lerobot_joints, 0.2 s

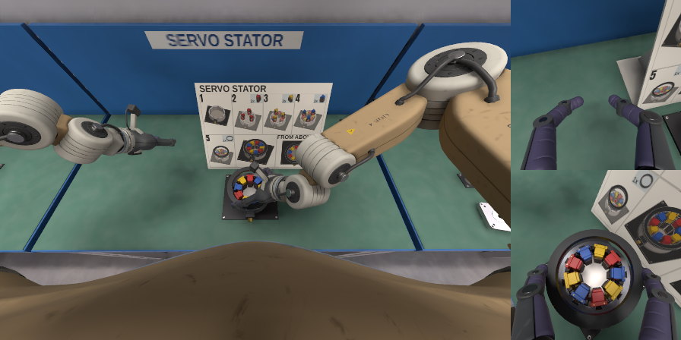R joints 89 5 -118 124 -43 -49 -130, 307 15 89, 39 47 -79, 78 -63 1, 126, tips 0 -79 144, 0 76 145. L joints 103 60 -122 128 -40 -40 -138, 446 300 148, 64 -12 -76, -18 -98 0, 38, tips 0 28 146, 0 -27 146. Torso joints 549. Base. Head 0 60. Camera 85 2 581, 50 0 -87, 0 -100 0
{"right_j1.pos": 88.9, "right_j2.pos": 5.4, "right_j3.pos": -118.1, "right_j4.pos": 123.6, "right_j5.pos": -42.9, "right_j6.pos": -49.5, "right_j7.pos": -129.8, "right_grip.pos": 100, "right_thumb_x.pos": 0.0, "right_thumb_y.pos": -79.4, "right_thumb_z.pos": 143.7, "right_index_x.pos": 0.0, "right_index_y.pos": 76.3, "right_index_z.pos": 145.0, "left_j1.pos": 103.0, "left_j2.pos": 59.8, "left_j3.pos": -122.3, "left_j4.pos": 128.0, "left_j5.pos": -39.6, "left_j6.pos": -39.6, "left_j7.pos": -137.7, "left_grip.pos": 30, "left_thumb_x.pos": 0.0, "left_thumb_y.pos": 27.7, "left_thumb_z.pos": 146.2, "left_index_x.pos": 0.0, "left_index_y.pos": -26.7, "left_index_z.pos": 146.1, "t1.pos": 549.0, "forward.pos": 0.0, "left.pos": 0.0, "turn_left.pos": 0.0, "pan.pos": 0.0, "tilt.pos": 60.0}

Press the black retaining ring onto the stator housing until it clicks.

{"right_j1.pos": 88.2, "right_j2.pos": 6.3, "right_j3.pos": -118.6, "right_j4.pos": 123.5, "right_j5.pos": -40.9, "right_j6.pos": -49.9, "right_j7.pos": -132.4, "right_grip.pos": 99, "right_thumb_x.pos": 0.0, "right_thumb_y.pos": -58.4, "right_thumb_z.pos": 150.5, "right_index_x.pos": 0.0, "right_index_y.pos": 48.3, "right_index_z.pos": 152.1, "left_j1.pos": 103.0, "left_j2.pos": 59.8, "left_j3.pos": -122.3, "left_j4.pos": 128.0, "left_j5.pos": -39.6, "left_j6.pos": -39.6, "left_j7.pos": -137.7, "left_grip.pos": 30, "left_thumb_x.pos": 0.0, "left_thumb_y.pos": 27.7, "left_thumb_z.pos": 146.2, "left_index_x.pos": 0.0, "left_index_y.pos": -27.2, "left_index_z.pos": 146.1, "t1.pos": 549.0, "forward.pos": 0.0, "left.pos": 0.0, "turn_left.pos": 0.0, "pan.pos": 0.0, "tilt.pos": 59.9}
